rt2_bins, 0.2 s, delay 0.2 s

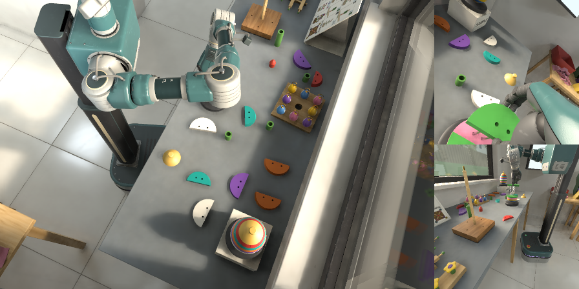R 367 54 988, 1 0 -100, -35 -94 -1, 50, tips 15 16 124, 24 81 126, 6 81 125, -10 43 56, -22 42 51. Base. Camera 384 -652 2061, 1 38 -93, 100 6 4

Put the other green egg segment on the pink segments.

0 128 128 126 128 128 128 162 128 128 128 128 128 128 128 128 128 128 128 128 128 128 128 128 128 128
